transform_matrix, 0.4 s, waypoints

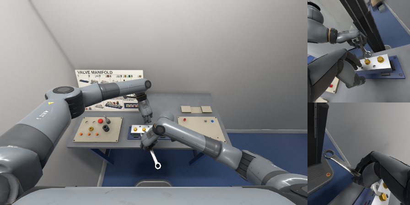R 337 24 72, -4 -1 -100, -43 90 1, 15, tips 17 31 124, 25 62 125, 6 62 125, -14 43 56. L 506 58 108, 0 0 -100, 88 47 0, 32, tips 17 -23 123, 26 -71 125, 6 -71 124, -13 -40 67. Base. Head 0 52. Camera 126 0 752, 62 0 -78, 0 -100 0
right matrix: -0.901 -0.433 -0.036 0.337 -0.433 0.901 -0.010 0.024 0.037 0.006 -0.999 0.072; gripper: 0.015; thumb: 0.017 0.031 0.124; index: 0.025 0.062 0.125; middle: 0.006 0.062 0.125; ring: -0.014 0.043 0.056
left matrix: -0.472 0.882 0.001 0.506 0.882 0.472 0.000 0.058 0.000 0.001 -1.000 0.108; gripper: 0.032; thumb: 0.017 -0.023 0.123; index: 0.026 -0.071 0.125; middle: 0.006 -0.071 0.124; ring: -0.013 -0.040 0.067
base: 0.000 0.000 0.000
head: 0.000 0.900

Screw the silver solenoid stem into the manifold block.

right matrix: -0.817 -0.576 -0.028 0.352 -0.575 0.818 -0.014 0.021 0.031 0.005 -1.000 0.072; gripper: 0.000; thumb: 0.020 0.051 0.117; index: 0.024 0.053 0.122; middle: 0.006 0.054 0.121
left matrix: -0.472 0.882 0.001 0.506 0.882 0.472 0.000 0.058 -0.001 0.001 -1.000 0.108
head: 0.002 0.900
